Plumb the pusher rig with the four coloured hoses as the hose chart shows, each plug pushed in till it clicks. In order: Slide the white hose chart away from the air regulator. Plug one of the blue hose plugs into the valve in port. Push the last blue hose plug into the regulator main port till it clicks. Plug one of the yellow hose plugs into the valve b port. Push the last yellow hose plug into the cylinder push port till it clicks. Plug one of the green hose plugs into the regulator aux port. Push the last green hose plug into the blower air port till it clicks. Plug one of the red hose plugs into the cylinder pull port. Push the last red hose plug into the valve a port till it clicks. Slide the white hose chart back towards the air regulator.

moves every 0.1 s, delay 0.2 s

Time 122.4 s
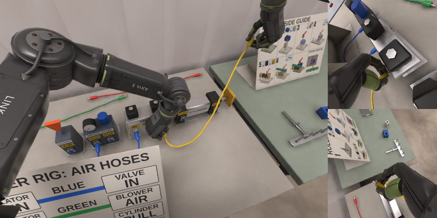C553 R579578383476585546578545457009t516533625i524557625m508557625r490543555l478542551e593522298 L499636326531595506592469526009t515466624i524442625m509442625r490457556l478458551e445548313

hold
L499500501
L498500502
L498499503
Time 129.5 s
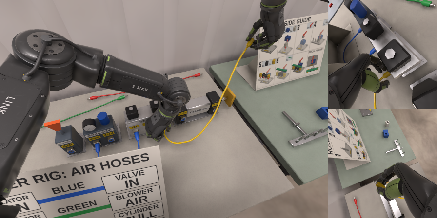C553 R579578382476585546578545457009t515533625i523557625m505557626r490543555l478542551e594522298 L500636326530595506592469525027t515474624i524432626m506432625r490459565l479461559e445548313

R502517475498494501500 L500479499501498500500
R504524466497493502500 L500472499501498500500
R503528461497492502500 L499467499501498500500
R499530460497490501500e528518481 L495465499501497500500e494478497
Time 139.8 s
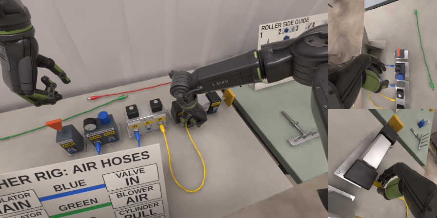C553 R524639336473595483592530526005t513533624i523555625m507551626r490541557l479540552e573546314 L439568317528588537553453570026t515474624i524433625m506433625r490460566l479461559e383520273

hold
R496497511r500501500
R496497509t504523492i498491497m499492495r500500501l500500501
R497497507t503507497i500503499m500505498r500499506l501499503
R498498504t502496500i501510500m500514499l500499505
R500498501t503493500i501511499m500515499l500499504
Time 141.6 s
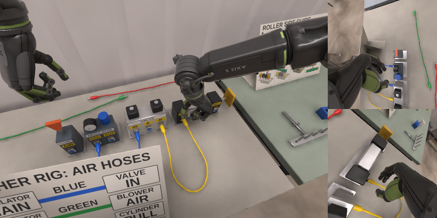C553 R524618334467594492592534521027t515526624i524568625m506568625r490540566l478539559e582531308 L438567319528588538552453571027t515474624i524432625m506432625r490460566l479461559e384520271

R511457500500516505500 L498496505
R517463498500517504500 L498496504500499500500
R522468496499518503500 L498497503
R525472495500518503500e521488482 L498497503
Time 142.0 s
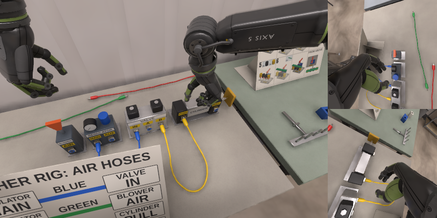C553 R528596335459591502591541497029t515524624i524569625m506569625r490540567l479539560e590523302 L436566322527588538551453572029t515475624i524431625m506431625r490460566l479461559e385520272

R528475494500518502500 L498497503
R530477494500519501500 L499497503501499500500
R530478494500519501500 L499497503
R529478494500518500500 L498497503
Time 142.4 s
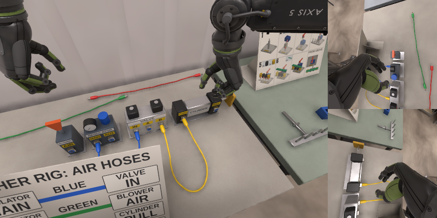C553 R538585334458590512586544475029t515524624i524569625m506569625r490540567l479539560e600519293 L435565324527588538551453572029t515475624i524431625m506431625r490460566l479461559e385520273

R529478495500518500500 L498497503
R529477495501519501500 L498498503500499500500
R529477494501519501500 L498498503
R527478494500518500500e513496482 L498497503
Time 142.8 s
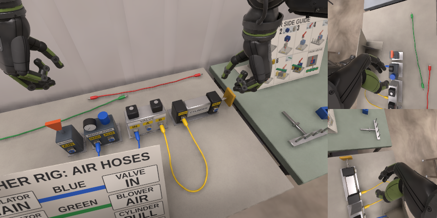C553 R553574333463589526573546449029t515524624i524569625m506569625r490540567l479539560e608518284 L434564326527588539550453573029t515475624i524431625m506431625r490460566l479461559e385520273

R525480495500517500500e510496484 L498497502
R521483496501514500500e508498487 L498498502
R516487497501510500500 L499498501500499500500
R511491497500507500500 L499498500
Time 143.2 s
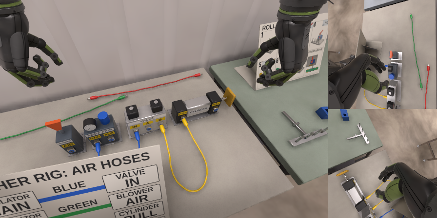C553 R564566331470588536557547433029t515524624i524569625m506569625r490540567l479539560e613517277 L433563328527588539550453573029t515475624i524431625m506431625r490460566l479461559e385520274

R507494498500505500500 L499499500
hold
R501498499 L500499499
hold
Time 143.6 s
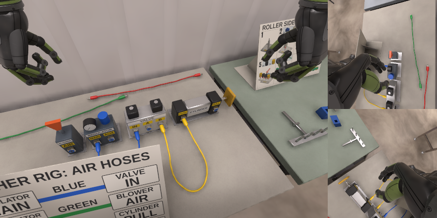C553 R567563331472588538552547429029t515524624i524569625m506569625r490540567l479539560e615517275 L432563328526588539549453573029t515475624i524431625m506431625r490460566l479461559e385520274

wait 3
R499499499
L499499499
R499500498
hold
hold
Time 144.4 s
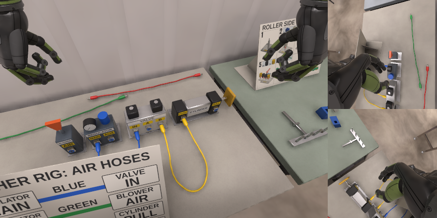C553 R567563331472588538552547429029t515524624i524569625m506569625r490540567l479539560e615517275 L432563328526588539549453573029t515475624i524431625m506431625r490460566l479461559e385520274

hold
B500502502
B502510506
B503521513
B505532520
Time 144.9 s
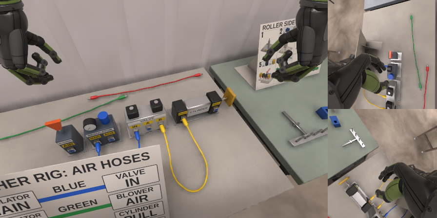C553 R567563331472588538552547429029t515524624i524569625m506569625r490540567l479539560e613517276 L432563328526588539549453573029t515475624i524431625m506431625r490460566l479461559e383520274

B506541527
L494501499 B507548532
B507553534
B507557536
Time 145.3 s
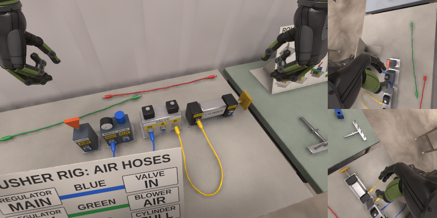C553 R566563331472588538552547429029t515524624i524569625m506569625r490540567l479539560e614516275 L431563328526588539549453573029t515475624i524431625m506431625r490460566l479461559e384520273

B507558537
B508557537
B507552535
B506548532
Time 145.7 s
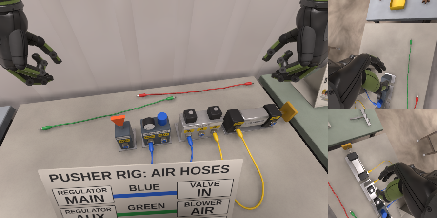C553 R567563330472588538552547429029t515524624i524569625m506569625r490540567l479539560e611517277 L432563328526588539549453573029t515475624i524431625m506431625r490460566l479461559e382520272

B506541526
B505531520
B503520514
B501510507
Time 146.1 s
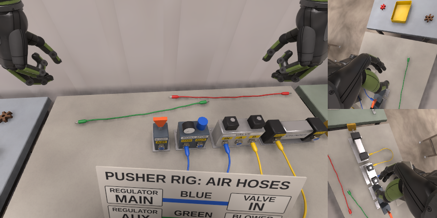C553 R568563330473588538552547429029t515524624i524569625m506569625r490540567l479539560e617517274 L433563328527588539549453573029t515475624i524431625m506431625r490460566l479461559e387519273

hold
R503499499
hold
hold
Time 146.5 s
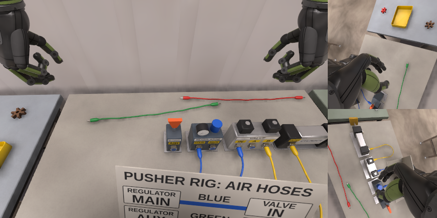C553 R568563330472588538552547429029t515524624i524569625m506569625r490540567l479539560e616517275 L433563328526588539549453573029t515475624i524431625m506431625r490460566l479461559e386519274

hold
hold
hold
hold
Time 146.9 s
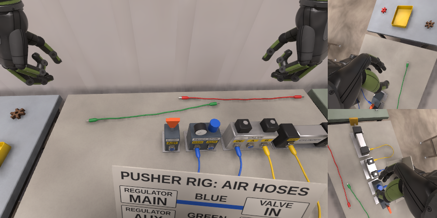C553 R567563331472588538552547429029t515524624i524569625m506569625r490540567l479539560e615516275 L432563328526588539549453573029t515475624i524431625m506431625r490460566l479461559e385520274

R499502501500498499500 L502502500500502501500
R495506505500495498500 L503506502500505502500
R490512510500492497500 L505511506500508503500
R486517514500488496500 L507516509500512504500
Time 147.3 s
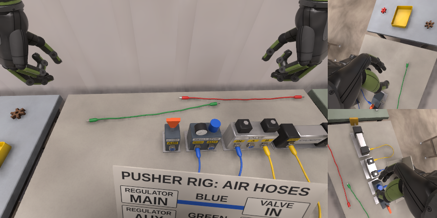C553 R566564332472589537555546431029t515524624i524569625m506569625r490540567l479539560e613516277 L433564329526589538552454572029t515475624i524431625m506431625r490460566l479461559e386520275

R481523519500484494500 L510523511500516506500
R477528523501481493500 L513527513500519507500
R474532526502478492500 L515531515501522508500
R473534528503477492500 L516533516502524509500
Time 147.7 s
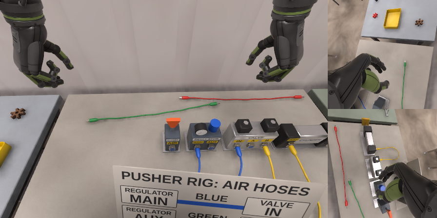C553 R560573339472591531571541443029t515524624i524569625m506569625r490540567l479539560e605517287 L436573333527591533568458560029t515475624i524431625m506431625r490460566l479461559e390522282

R472535528504476492500e467507528 L516534516504524509500e518506520
R472535528505477492500 L516534516505523508500e516507518
R474536527505478493500 L515535515505522507500e515511518
R477538525506480494500 L513536515505519506500e514514517
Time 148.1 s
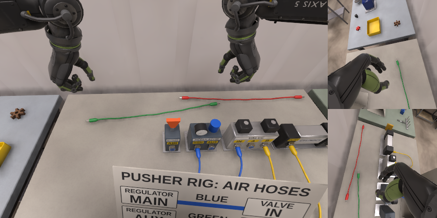C553 R546591353474593525592531478029t515524624i524569625m506569625r490540567l479539560e591520299 L444590341525593526591469526029t515475624i524431625m506431625r490460566l479461559e398525290

R481541523507484495500 L511539515506515505500e513517516
R485543522507488497500 L509542515506512504500e511520515
R491545519506492498500 L505546514506509503500e510523514
R495547516506496499500 L503548513506505502500e509527513
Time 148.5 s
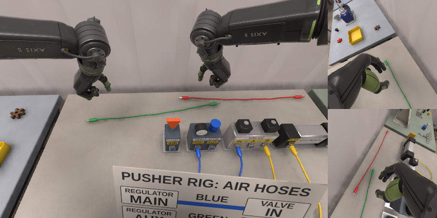C553 R538607362475594525597525502029t515524624i524569625m506569625r490540567l479539560e581529308 L449605348523593527597475503029t515475624i524431625m506431625r490460566l479461559e404532297

R498547514506498500500 L501547512506502500500e510528512
R500544512506500500500 L500543510506500500500e510526510
R501536509505501500500e493531506 L499536508505499500500e509522507
R501528506504500501500e499531503 L499528506
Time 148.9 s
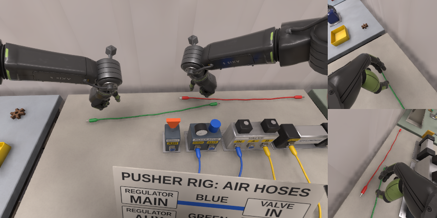C553 R535630370475592532597522511029t515524624i524569625m506569625r490540567l479539560e574542312 L450629355523591533597478493029t515475624i524431625m506431625r490460566l479461559e408543302

R501519504503500501500e500522501 L499519504502499500500
R501511502 L500511502502500500500
R501505500 L500505500
hold
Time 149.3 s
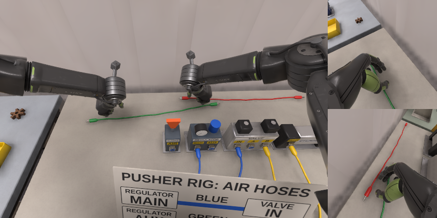C553 R535639373475590535597523512029t515524624i524569625m506569625r490540567l479539560e574551313 L450638357523590536597478493029t515475624i524431625m506431625r490460566l479461559e410549304

hold
hold
R500504500 L500503499
R500509501 L500508499
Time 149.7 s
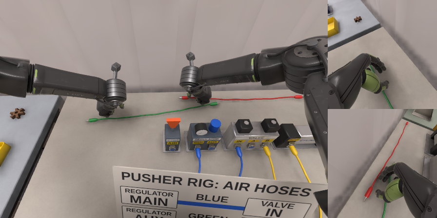C553 R536640373475590535597523512029t515524624i524569625m506569625r490540567l479539560e574551313 L450639358523590536597478493029t515475624i524431625m506431625r490460566l479461559e411549304

R500512500 L500512498
R501511499 L500512498
R500507496 L500508498
R500504492499500500500 L500504497499500500500
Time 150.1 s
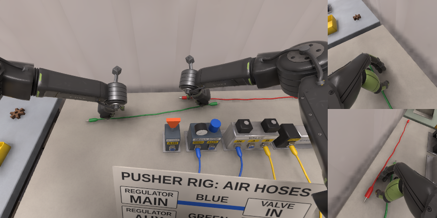C553 R536645373475590535597523511029t515524624i524569625m506569625r490540567l479539560e572555313 L450643357523590536597478493029t515475624i524431625m506431625r490460566l479461559e411553305

R501501484497500500500 L500500494497500500500
R501500477495500500500 L501500492495500499500
R501500474494500500500 L501500492494499499500
R501500473494500500500 L500500492494499500500
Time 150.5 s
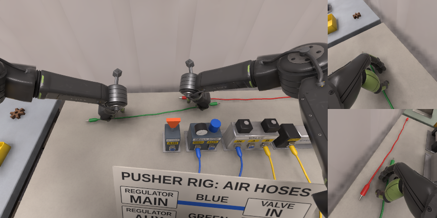C553 R536646366475592531597523510029t515524624i524569625m507568625r490540567l479539560e574554313 L450645355524592532597477494029t515475624i524431625m506432625r490460566l479461559e411553305

R501500474494500500500 L500500492495500500500
R501500475494500500500m499502501 L501499492495501500500m500498501
R500499480496500500500 L500499493496500500500
R500499487497501500500 L500500495497500500500m500498501
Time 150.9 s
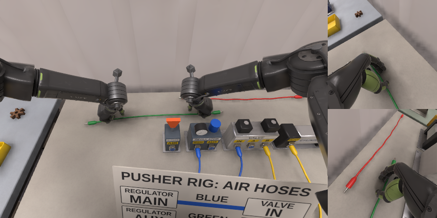C553 R536646356475594524597524509029t515525624i524569625m506568625r490540567l479539560e578553312 L450645352524594525597477496029t515475624i524431625m506432625r490460566l479461559e411552305

R500500493m500502501 Lm500498501
Rm500502501
Lm500497501
Rm500503501
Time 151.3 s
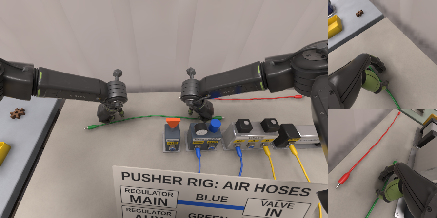C553 R536646353475594522597524507029t515525624i524569625m506568625r490540567l479539560e578552312 L450645351524595522597476497029t515475624i524431625m506432625r490460566l479461559e411552305

hold
R501499499 L500499499500499500500
R500495500500502499500 L500495500500497500500
R500490501500506499500m501503501 L500489502500494501500m500497501
R500483503499510499500m501500500 L500483503499489501500m500499500
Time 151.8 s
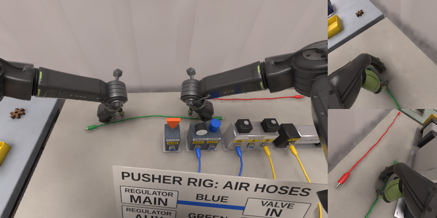C553 R536646353476595522597523506030t515525624i524569625m506570626r490540567l479539560e578552312 L450644351523595523597477499030t515475624i524431625m506430626r490460566l479461559e411552305

R502478504499514498500m500498499 L499479503499484502500m500501499
R504477503498519498500 L497477502498479502500m500502499
R506480502497522498500 L495479499497475502500
R509486500496522498500 L492487495496473502500m500501500
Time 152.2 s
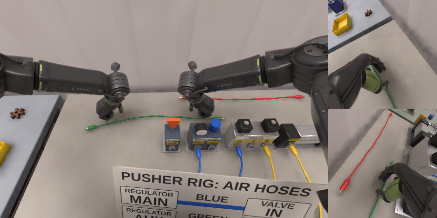C553 R537639355482595524597521489030t515525624i524569625m507570626r490540567l479539560e576549312 L449637352517595525596479517030t515475624i524431625m506430625r490460566l479461559e414549306

R512493498495522498500 L490494492495472502500
R513499496495522499500 L488499490495471501500
R514502495495521499500 L486502489495471500500e499507500
R516502495495521499500 L485503488495471499500e496507498
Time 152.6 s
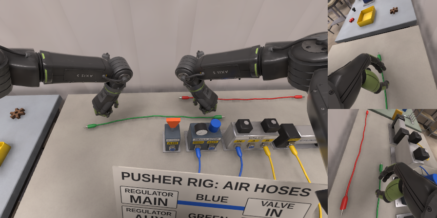C553 R541634355493597522588517455029t515524624i524569625m506569625r490540567l479539560e574550313 L445633350504597523581483556029t515475624i524431625m506431625r490460566l479461559e416551307

R515502495495522500500 L485503488496471499500
R516503495495522501500 L486503488496471499500
R516502496496521501500 L486503488496472498500
R516503495496521501500 L485504488496472497500
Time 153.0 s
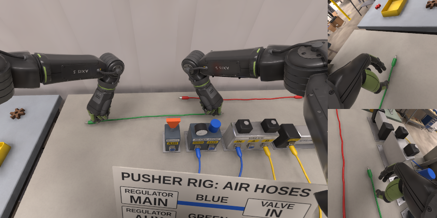C553 R548636353499599516568512428029t515524624i524569625m506569625r490540567l479539560e576554312 L438635345497599516548487587029t515475624i524431625m506431625r490460566l479461559e413554305

R516502495495521501500 L485503489496471497500
R516502495495520502500 L485503488496472497500
R515502496496519502500 L486503489497474496500
R512502496497516502500 L489502490498478497500
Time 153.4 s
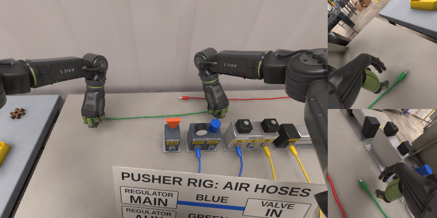C553 R556637350501600507538506408029t515524624i524569625m506569625r490540567l479539560e579558311 L431637340496600507500493600029t515475624i524431625m506431625r490460566l479461559e405558301

R510501496498513502500 L491501492499483498500
R508500497499509501500 L494501494499488498500
R505500498499505501500 L496500496499492498500
hold
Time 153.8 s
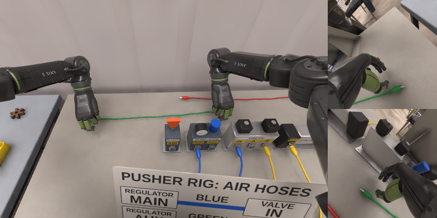C553 R561638349500600504518504402029t515524624i524569625m506569625r490540567l479539560e582560310 L426638336498600503473496596029t515475624i524431625m506431625r490460566l479461559e399560297

R501499499500501500500
hold
hold
R501499503502501500500 L499499504501502500500
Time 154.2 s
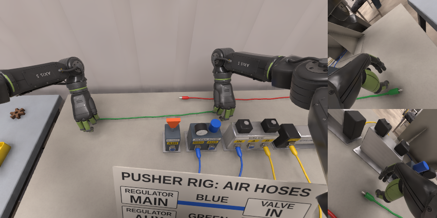C553 R561639349500600503515503401029t515524624i524569625m506569625r490540567l479539560e582561310 L426638336499600503470497595029t515475624i524431625m506431625r490460566l479461559e399560296

R501499508503503501500 L497498511501505500500
R501499514505505501500 L495498518500509501500
R501500519506506501500 L493498523500511501500
R500499517506505501500 L494498521500510500500
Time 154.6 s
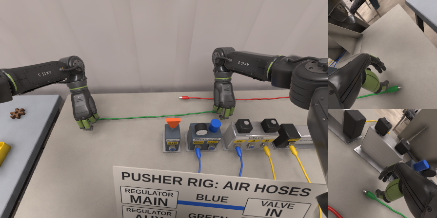C553 R561638352499600506512506401029t515524624i524569625m506569625r490540567l479539560e581561310 L425638340500600504475496597029t515475624i524431625m506431625r490460566l479461559e403561300

R500499510505504500500 L496498514500507500500
R500498504
L500498500
hold
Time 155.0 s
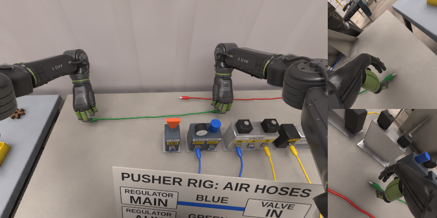C553 R561639359499599514505514401029t515524624i524569625m506569625r490540567l479539560e578562311 L422638348500600503488497599029t515475624i524431625m506431625r490460566l479461559e411563303

hold
R501503498 L501504498
R500509497 L501508496
R500513496500499500500 L500512496
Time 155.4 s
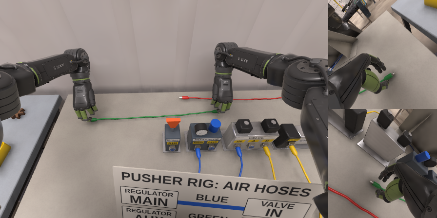C553 R562639359499599514505514401029t515524624i524569625m506569625r490540567l479539560e578562311 L423638348500600503488497599029t515475624i524431625m506431625r490460566l479461559e412563304

R500515496 L500514496501501500500
R501514496 L501514496
R501510497 L501510497
R500507498 L500506498
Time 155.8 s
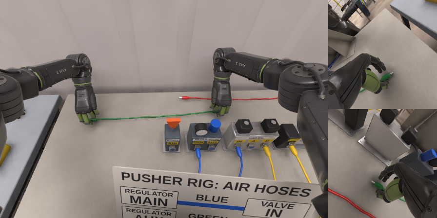C553 R561645358499599514506514401029t515524624i524569625m506569625r490540567l479539560e577566311 L423644347500600504488496599029t515475624i524431625m506431625r490460566l479461559e412566303

R500504499 L500503499
L500501499
hold
hold
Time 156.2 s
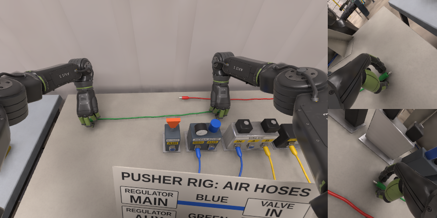C553 R562648358499599514506514401029t515524624i524568625m506569625r490540567l479539560e576567311 L423646347500600504488496599029t515475624i524431625m506431625r490460566l479461559e413568304

Rt500504500i500497501m500495500 Lt500495500i500503500m500504500
hold
Rt500504500i500496500m500495500 Lm500504500
Rt500504500i500494500m500495500 Lt500496500i500504500m500504500
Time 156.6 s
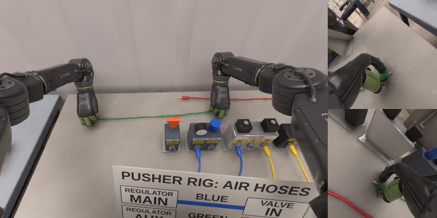C553 R562647358500599514506514401026t515526624i524568625m506567625r490540567l479539560e575567311 L423646347500600504489496599026t515473624i524432625m506433625r490460566l479461559e413568304

Rt500504500i500494500m500495500 Lt500496500m500504500
Rt500504500m500495500 Li500504500m500504500
Rt500504500i500495500m500495500 Lt500496500i500504500m500504500
Rt500499500i500495500m500499500 Lt500496500i500504500m500505500
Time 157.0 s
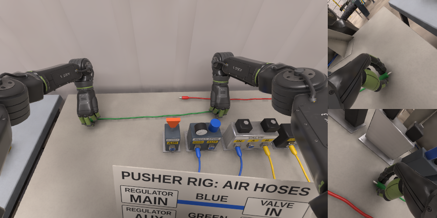C553 R562648359500599514506514401015t515531624i524562625m506560625r490540567l479539560e575567311 L423646347500600504489496599017t515468624i524435625m506438625r490460566l479461559e413568305

Ri500495500m500501500 Lt500501500i500505500m500499500
Rt500508498i499498499m500496498r500500499l500500499 Li500505500m500499500
Rt502518495i499496498m500492497r500500497l500500497 Li500505500
R500501499t503525491i498493496m499489495 Li500506500
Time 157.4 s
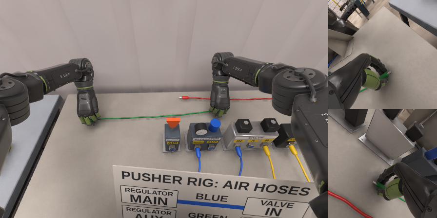C553 R562648359499599514506514401013t515530625i524557626m506559625r490540567l479539560e575567312 L423646347500600504489496599014t515468625i524438625m506440625r490460566l479461559e413568305

Rt503522492i498492497m499491496r500500497l501500497 Lt500498500i499501500m500501500
Ri498491496m499490495r500500497l501501498 Lt501489497i499504498m500504498r500500499l500500499
Rr500500497l501501498 Lt502481494i498507497m500508497r500500497l501500497
Rr500500497l500500498 Lt502478492i498511496m499510496
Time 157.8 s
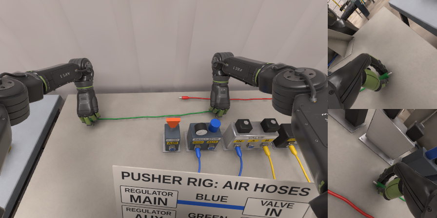C553 R561648359499599514506514401009t515533624i523558625m506558625r490540563l479539556e575567311 L422646347500600504489496599014t515469625i524441626m506439625r490460566l479461559e413568304

Ri499491497r500500497l500500498 Lr500500497
Lr500500497l501499497
Rr500501497l500501498
Lr500500497
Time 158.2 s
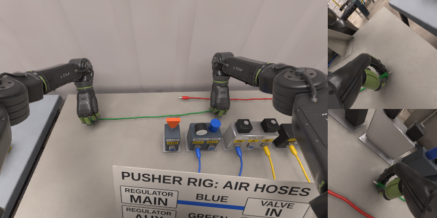C553 R562648359499599515506515401009t515533624i524558625m506558625r490540559l479540554e576567311 L422646347500600504489496599010t515466624i524441625m506441625r490460562l479461556e413568304

Lr500499497l500500498
R500500498r500501499l500501499 L501500499
R500495498500499500500 L501496499501500501500
R499488498501499500500 L502489499502501501500i498511496r500499498l500499498
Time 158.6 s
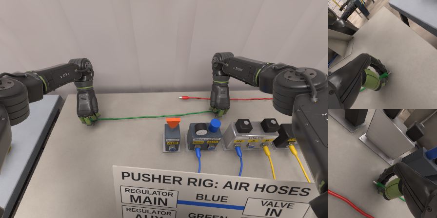C553 R561648359499599515506515401009t515533624i524558625m506558625r490540557l478541552e576567311 L423646347500600504489496599010t515466624i524441625m506441625r490460559l479460553e413568304

R499476497503499499500t501521493r500501499l500500499e511480501 L502477498503503502500
R498465496504498498500 L503465498504504502500
R498455497504496497500 L503456497505504503500m500510495r500499499l500499499e487468497
R498449497504496497500r499502499 L503450497506505504500
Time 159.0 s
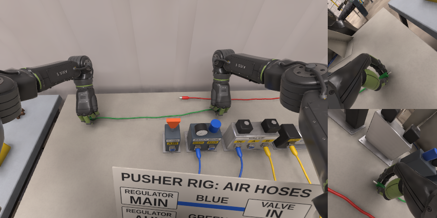C553 R561641358500599517508517402009t515534624i524558625m506558625r490542556l478542551e582559310 L423640347497600507492493599010t515466624i524441625m506441625r490459557l479459551e408560302

R497446497505496497500 L504447498506506504500
R497445497506496497500 L504446499506507504500
R497444498506496497500 L504445498506507504500
R498445497505495497500 L504445498506506503500
